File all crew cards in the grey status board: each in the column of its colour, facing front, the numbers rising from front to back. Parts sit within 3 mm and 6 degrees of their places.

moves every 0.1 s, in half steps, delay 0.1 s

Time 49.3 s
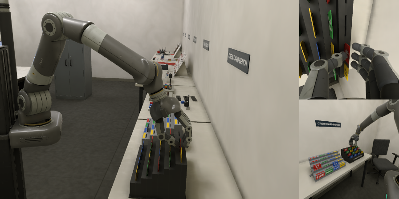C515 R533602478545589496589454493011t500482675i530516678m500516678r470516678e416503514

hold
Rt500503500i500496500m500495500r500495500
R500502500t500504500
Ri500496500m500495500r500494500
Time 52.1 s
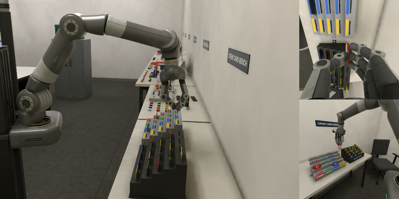C515 R534585543516599499598484492000t500488675i530509677m500508677r470508677e425503538

R500504605
R501504606
R500504608
R500504608
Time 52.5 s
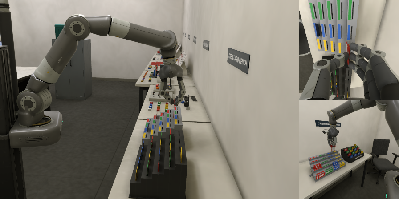C515 R534586566516599498598484492000t500488675i530509677m500508677r470508677e428504546

R501504606
R501506606
R501506606e520520536
R500508608e523524539
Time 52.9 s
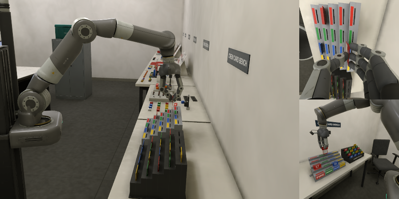C515 R535587590516599498598484492000t500488675i530509677m500508677r470508677e432508555

R500510602e522526543
R501516588e519524540
R500520566e516520532
R500522535501500499500
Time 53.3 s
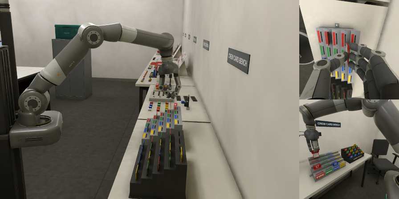C515 R535590610516599498598484492000t500488675i530509677m500508677r470508677e437514564

R500522514
R500512503
hold
hold
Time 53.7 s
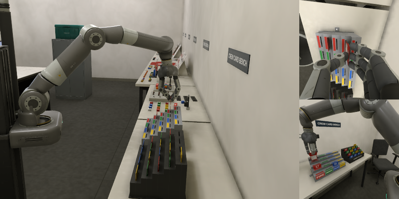C515 R535593612516599499598484492000t500488675i530509677m500508677r470508677e438514565

hold
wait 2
R501510499500498500500
R501520499500496500500
R499526499500498497500
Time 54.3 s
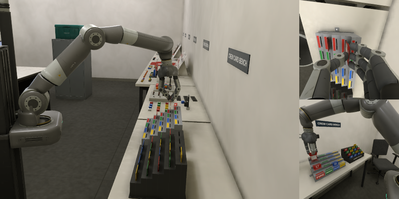C515 R535595611516599499598484493000t500488675i530509677m500508677r470508677e438515564

R499528499499500493500
R497530500499500484500
R496532501499500476500
R493528501498502472500
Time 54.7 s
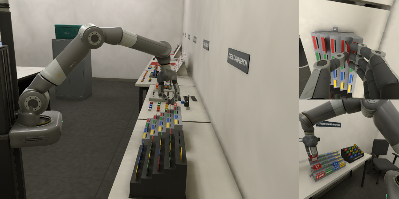C515 R535602611525597498597475494000t500488675i530509677m500508678r470508677e434511564

R494526500498502472500
R497524500498502477500
R497518500499500482500
R497508500
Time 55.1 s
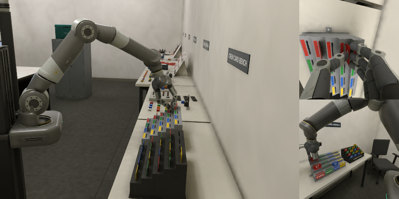C515 R534607611542591497590458493000t500488675i530509677m500509678r470508678e427507565

R497500500500500494500
R501502499
hold
hold
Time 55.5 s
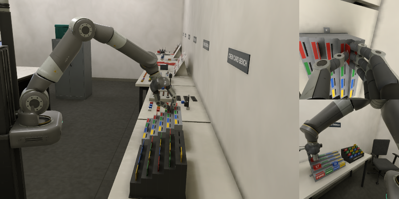C515 R534608611546589497589454493000t500488675i530509678m500509678r470509678e426506566

hold
R500498500t500505497i500498499m500497498r500497499
Rt500499500i500499500m500499500r500499500
R501496499500500500500t500498500i500502500m500501500r500501500
R501494499t500498500i500503500m500503500r500503500
R500488500t500497500i500504500m500504500r500504500
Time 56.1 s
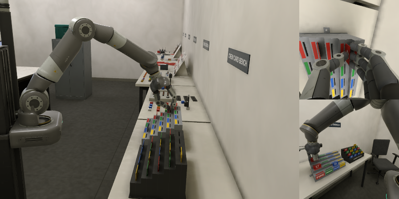C515 R534607611545589497589454493001t500486675i530511678m500510678r470510678e426506565

R499480499t500495500i500505500m500506500r500506500
R499468484
R500460465t500498500
R499464435
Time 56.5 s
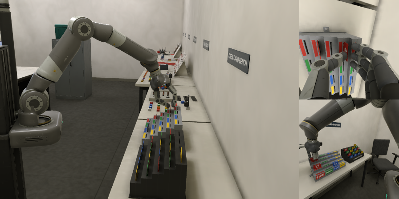C515 R534602609546589497589454493010t500481675i530515678m500515678r470515678e423503563

R500476409r500501500
R498484397
R499490394
R499492394
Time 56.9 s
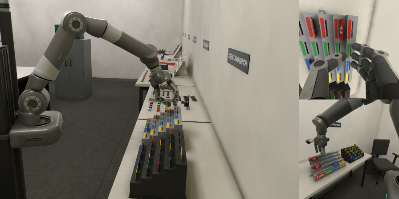C515 R534597589546589497589454493011t500481675i530516678m500516678r470516678e417498553

R499494394
R499496394
R499494394
R499494394
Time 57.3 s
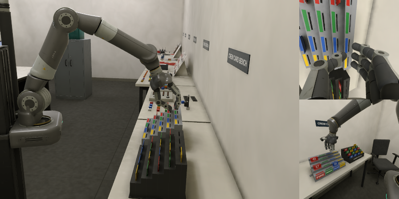C515 R533595565546589497589454494011t500481675i530516678m500516678r470516678e412496545

R499494394
R499494394
R499494394
R497494392e495502463
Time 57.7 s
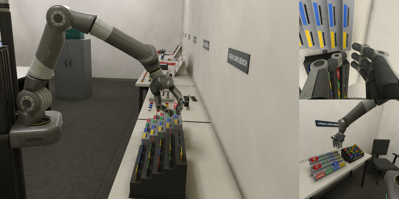C515 R533594542546589497589454494011t500481675i530516678m500516678r470516678e410495538

R499494394e498504463
R500494392e501504466
R499494394e504504466
R497496392e505506465
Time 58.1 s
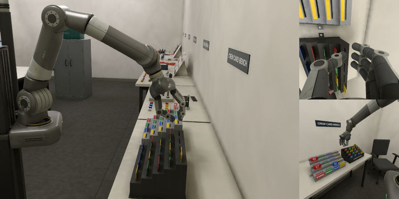C515 R533593518545589497589454493011t500481675i530516678m500516678r470516678e410496530

R499494394e507510463
R499494394499502501500e508512462
R499494394
R499496394
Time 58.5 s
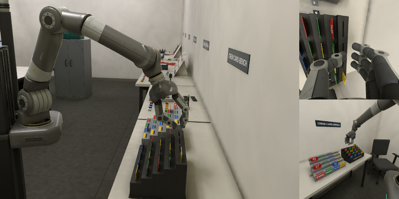C515 R532591494545589496589455493011t500481675i530516678m500516678r470516678e412498522

R499496394
R499498394
R498504400
R499516418
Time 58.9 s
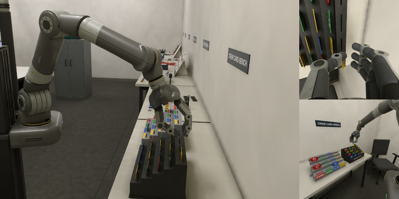C515 R532591470545589496589455493011t500481675i530516678m500516678r470516678e415503512

R499526441
R499534467
R500538492
R499536501
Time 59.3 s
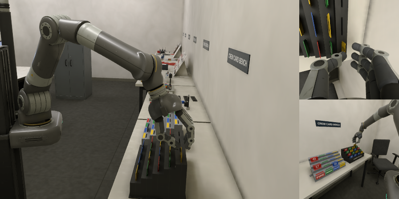C515 R532597459545589497589455493011t500481675i530516678m500516678r470516678e418507506

R499526501
R500514500
hold
hold
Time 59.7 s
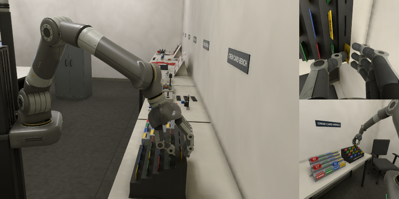C515 R532602459545589496589455493011t500481675i530516678m500516678r470516678e418507506

hold
R500500500t500503500i500496500m500495500r500495500
R500502500t500504500
Ri500496500m500494500r500495500
Rt500504500i500495500m500494499r500494499
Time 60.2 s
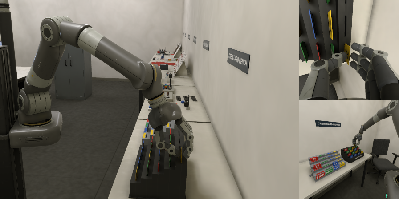C515 R532602459545589496589455493005t500484675i530513678m500512678r470513678e418508506

Rt500504501m500495500r500495500
R500498500t500501500i500495500r500496500
R500492500501500507500t500502499i500500499m500499499r500500499
R503484500502500517500t500506497i500498499m500497498r500498498
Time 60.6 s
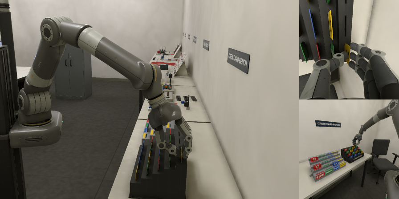C515 R532602459544590496589456493000t500485676i530509678m500509679r470509679e419508506

R506476500502500526500t500511495i500497498m500495497r500496498
R507470499502500531500
R507462499502500531500t500510496i500495498m500494498r500495498
R506456500501500527500
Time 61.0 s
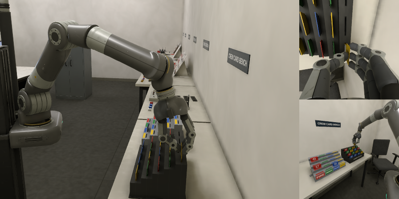C515 R532596459526597498596474492000t500487675i530509677m500508678r470508677e429515506

R501446501501500516500
R498442507
R494452525t500510496
R490466548
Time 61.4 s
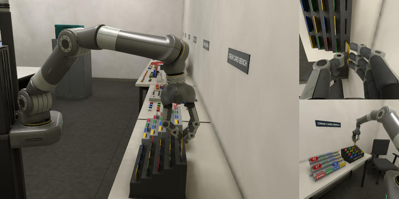C515 R532585460517599499598483492000t500487675i530508677m500508678r470508677e432516508

R485482572
R479494589
R478506598
R479510600
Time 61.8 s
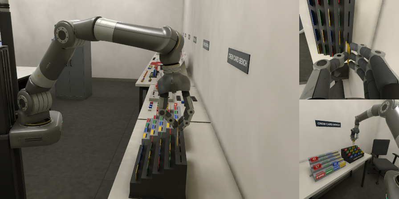C515 R528582477517599498598483492000t500487675i530508677m500508678r470508677e425506518

R479512600
R478512598
R478514598
R479514597
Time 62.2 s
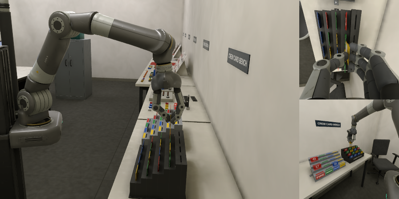C515 R524585499517598498598483492000t500487675i530508677m500508678r470508677e417500527

R479514597
R478512598e477486525
R479512600
R478514598
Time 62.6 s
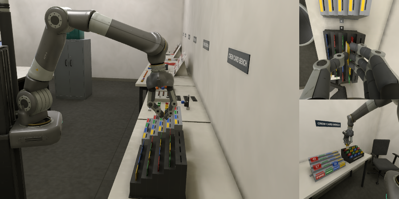C515 R519588521517599498598483492000t500487675i530508677m500508678r470508677e411496534

R479514597
R479518597501500501500
R479524594
R481534587
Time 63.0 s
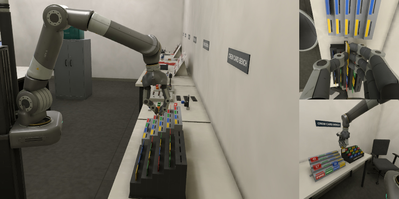C515 R514592543517599499598483492000t500487675i530508677m500508678r470508677e408494540

R487542565
R492544541
R494538520
R497524506
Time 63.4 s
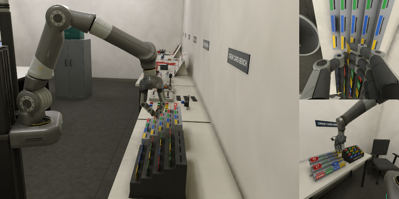C515 R512601556516599498598484492000t500487675i530508677m500508678r470508677e410495542

R500512500
hold
hold
hold
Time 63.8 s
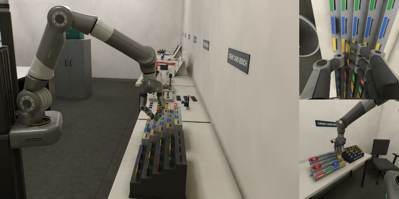C515 R511604556516599499598484492000t500487675i530508677m500508678r470508677e411495542

R500508500
R500520500
R500526500500500497500
R497528500499500493500
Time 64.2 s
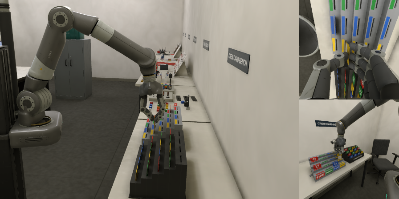C515 R512607556517598499598483492000t500487675i530508677m500508678r470508677e412496542

R496530501499500484500t500510495i500497499r500496499
R496532501499500476500
R494530500498500472500
R496526498496500473500
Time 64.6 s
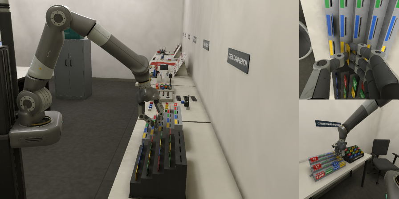C515 R511614556532595498594468493000t500488675i530509677m500508678r470508678e408494543

R496522498496500476500
R496518501498500480500
R497508503500500489500
hold
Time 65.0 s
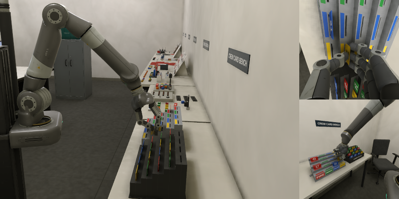C515 R510618556545589496589455493000t500488675i530509678m500508678r470508678e404493545

hold
Rt500508497i500497499m500495498r500496498
R500498500t500503499i500499499m500498499r500499499
Rt500499500i500501500m500501500r500501500
R501494499t500498500i500502500m500502500r500502500
R500486500t500496500i500503500m500503500r500503500
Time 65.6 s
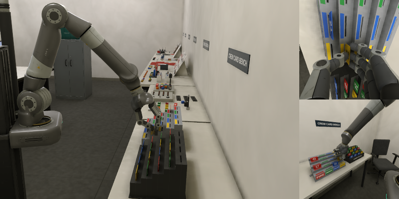C515 R511617556545589496589455493000t500486675i530510678m500510678r470510678e404493545

R499474499t500496500i500504500m500504500r500504500
R503452492t500496500
R509430478t500499500i500504500m500505500r500504500
R518428452t500499500r500503500
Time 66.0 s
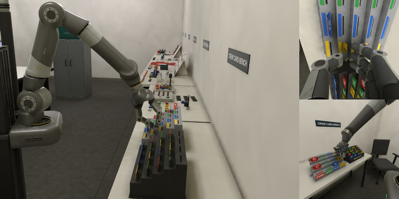C515 R511609555545589496589455493008t500482675i530514678m500514678r470514678e398491544

R529440431
R538460412
R541476403t500499501
R541490401
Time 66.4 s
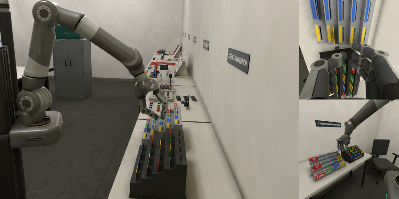C515 R518597538545589496589455493011t500482675i530516678m500517678r470516678e399492540

R539498405
R532510420
R523522440
R512532469
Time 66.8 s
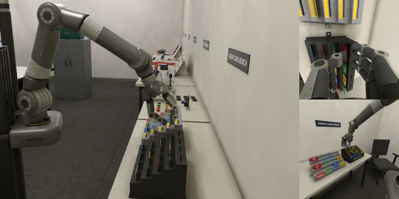C515 R526598519545589497589455493012t500481676i530516678m500517678r470516678e407494534

R503538492e516508485
R500536500
R500528500
R499516501
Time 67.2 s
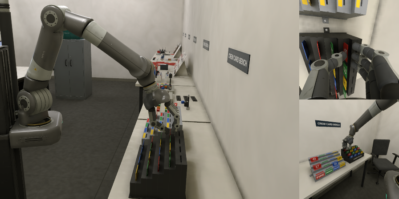C515 R527606517545589497589455493012t500481676i530516678m500517678r470516678e410496531

hold
hold
hold
R500502500t500505500i500496500m500495500r500495500
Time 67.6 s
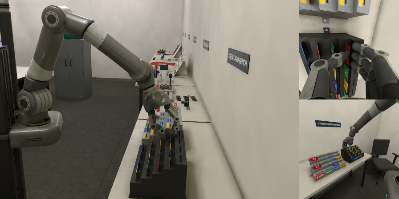C515 R527607517545589496589455493012t500481676i530516678m500517678r470516678e410496531

R500504500t500506500m500494500
Rt500506500i500496500m500494500r500495500
Rt500506500i500495500m500494500r500494500
Rt500503500m500495500r500495500
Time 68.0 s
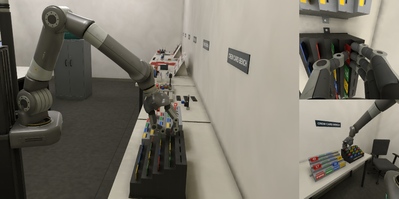C515 R527608517545589496589455493001t500486676i530512678m500511679r470511679e411496531

R500496500t500500499i500495500m500499499r500499499
R501490499500500508500t500505498i500499500m500497499r500498499
R504484499501500518500t500510496i500498499m500496498r500496498
R506478500502500526500t500514495i500497498m500494498r500494498
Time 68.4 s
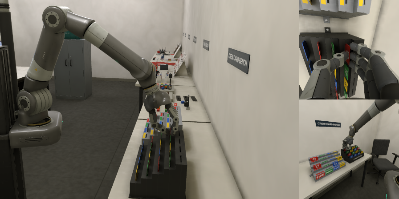C515 R527606517539592497592461493000t500487676i530510678m500509679r470510678e413497531

R507470502503500530500t500513494i500495497m500493497r500494497
R506460500503500530500r500493498
R506456500502500526500i500495498m500493497
R503450500501500516500r500494498
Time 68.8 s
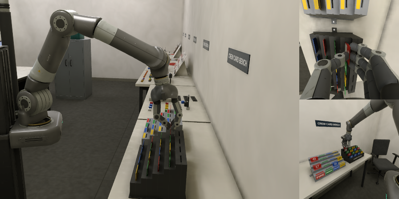C515 R527598517519598499598481492000t500489676i530510677m500509678r470508678e420501530

R501446504
R505454526
R510468551
R515480577499500501500
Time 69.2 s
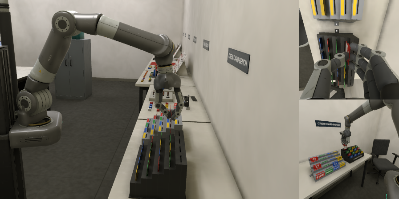C515 R528588522517599499598483492000t500489676i530510678m500509678r470508678e420501533

R517486594
R517492602
R517494602
R517496602
